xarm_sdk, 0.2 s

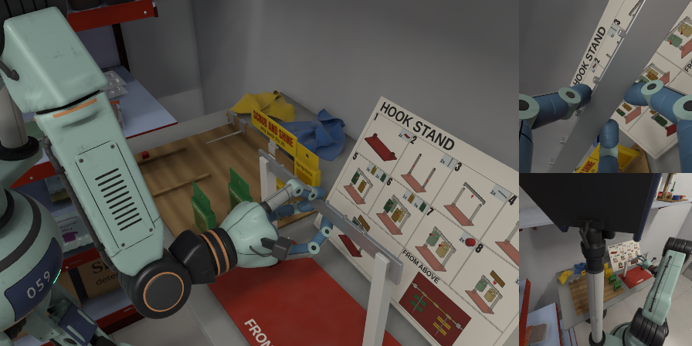R 570 54 239, 68 73 -1, -4 2 -100, 31, tips 0 -21 146, 21 13 146, -19 15 146. Base. Camera 641 -471 672, -23 78 -58, 97 25 -4
arm.set_servo_cartesian([570.2, 54.1, 238.7, -90.8, 2.6, -42.8])
arm.set_gripper_position(186)
arm.move_thumb(0.0, -21.4, 146.2)
arm.move_index(20.8, 13.3, 146.2)
arm.move_middle(-19.3, 15.1, 146.1)
base.move(0.0, 0.0, 0.0)

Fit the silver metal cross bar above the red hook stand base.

arm.set_servo_cartesian([570.3, 54.2, 238.5, -90.9, 2.6, -42.8])
arm.set_gripper_position(105)
arm.move_thumb(0.0, -20.4, 146.2)
arm.move_index(19.8, 13.3, 146.2)
arm.move_middle(-18.3, 15.1, 146.1)
base.move(-0.1, 0.0, 0.0)
